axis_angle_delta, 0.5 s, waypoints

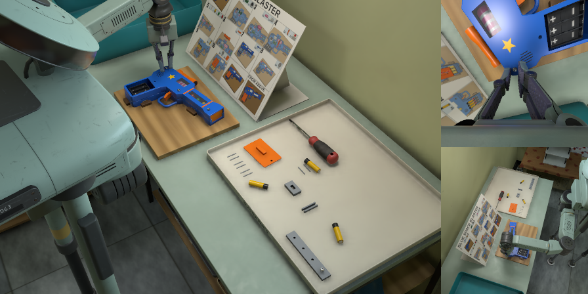R 616 394 76, 0 0 -100, -88 48 0, 14. Base. Camera -41 -734 1004, 43 56 -71, 78 -62 -3

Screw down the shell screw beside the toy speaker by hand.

position: -0.7 0.0 0.0; rotation: 0.00 0.00 1.00 66.1
